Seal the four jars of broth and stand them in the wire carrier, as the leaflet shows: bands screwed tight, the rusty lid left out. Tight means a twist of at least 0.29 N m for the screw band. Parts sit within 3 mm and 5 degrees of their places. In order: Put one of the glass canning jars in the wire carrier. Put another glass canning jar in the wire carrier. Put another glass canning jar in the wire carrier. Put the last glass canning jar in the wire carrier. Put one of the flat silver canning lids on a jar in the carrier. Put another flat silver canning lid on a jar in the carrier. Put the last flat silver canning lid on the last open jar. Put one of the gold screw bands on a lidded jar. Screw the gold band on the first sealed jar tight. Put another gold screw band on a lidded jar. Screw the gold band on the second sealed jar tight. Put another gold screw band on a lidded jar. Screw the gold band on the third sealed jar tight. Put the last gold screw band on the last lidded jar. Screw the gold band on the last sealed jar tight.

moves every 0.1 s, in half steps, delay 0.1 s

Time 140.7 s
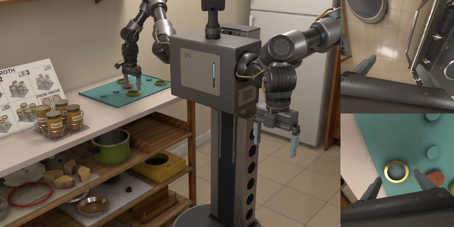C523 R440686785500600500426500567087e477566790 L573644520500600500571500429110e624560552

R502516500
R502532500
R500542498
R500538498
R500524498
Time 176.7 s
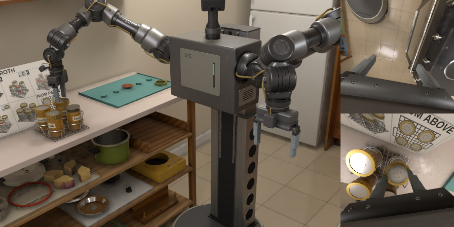C523 R364667700500600500510500599056e410568732 L573644520500600500571500429110e624560552

R500500500500384500500
R500500500500396500500
R502498500498414500500
R500498500498442500500
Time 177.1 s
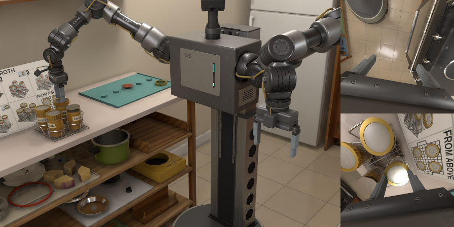C523 R364668700500600501437500578056e412564728 L573644520500600500571500429110e624560552

R500498500500472500500
hold
R500500500500500500500
hold
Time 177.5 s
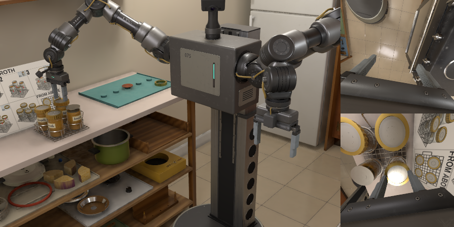C523 R364667700500600500419500559056e412562726 L573644520500600500571500429110e624560552

R500502500
R500508500
R500516500
R498524500
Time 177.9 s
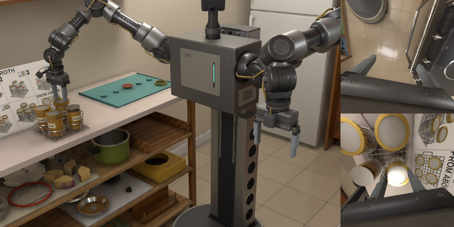C523 R364668700500600500419500559056e412563727 L573644520500600500571500429110e624560552

R496526503500504500500
R496528503500524500500
R495528503500550498500
R495530503500580498500
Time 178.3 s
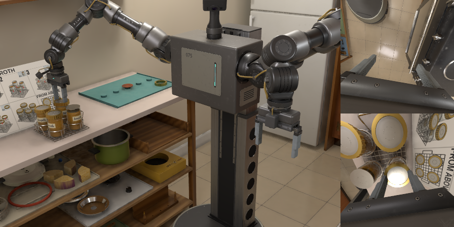C523 R364669700499600500425500567056e411564727 L574644520500600500571500429110e624560552

R496530503500602498500
R497530505500614498500
R495530505500616498500
R495530505500616498500
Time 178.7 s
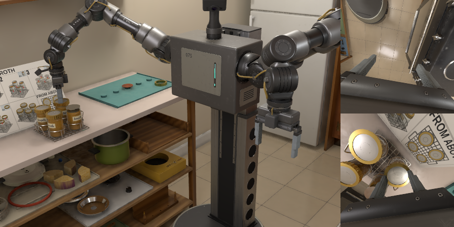C523 R364669700499600500484500599056e410567730 L574644520500600500571500429110e624560552

R495530505500614498500
R495530505500616498500
R495530505500616498500
R495534505500618498500
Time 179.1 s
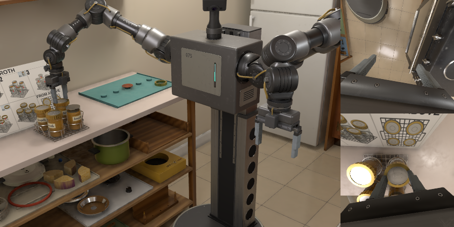C523 R364669700499600500559500581056e409572734 L574644520500600500571500429110e624560552

R495538505498616500500
R495542505498616500500
R493546506500614498500
R493548506500616498500
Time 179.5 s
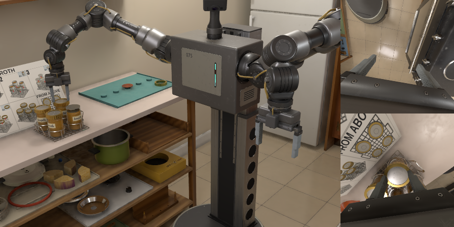C523 R364669700499600500599500515056e408576737 L574644520499600500571500429110e624560552

R493550506500616500500
R493550506498616500500
R493550506500614500500
R493548506500614498500
